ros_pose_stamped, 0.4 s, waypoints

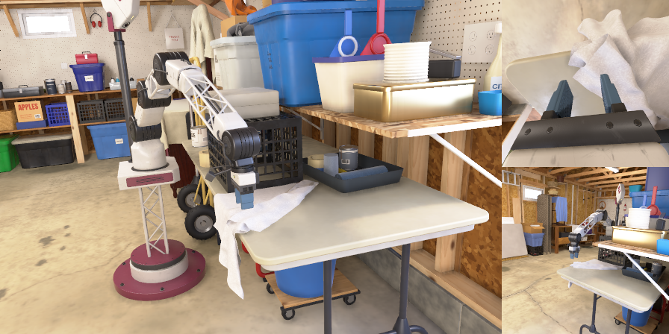R 278 -1148 834, 0 1 -100, -3 100 1, 47. Camera -2 -2274 1270, 25 93 -27, 96 -28 -6
pose: {position: {x: 0.2777, y: -1.1481, z: 0.8342}, orientation: {x: 0.013, y: -1.000, z: -0.003, w: 0.001}}
gripper: {position: 0.0468}

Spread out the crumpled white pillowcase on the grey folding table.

pose: {position: {x: 0.2860, y: -1.1657, z: 0.8321}, orientation: {x: 0.000, y: -1.000, z: -0.003, w: 0.001}}
